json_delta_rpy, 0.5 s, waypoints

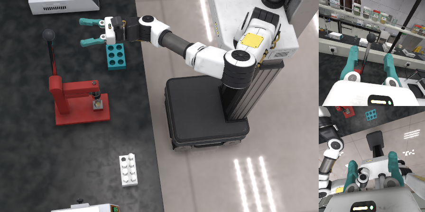R 403 -3 697, 0 0 -100, 0 -100 0, 72. L 622 166 528, 100 -2 1, -2 -100 0, 60. Camera 570 867 1612, -12 -37 -92, -99 14 7

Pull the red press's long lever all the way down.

{"done": true}
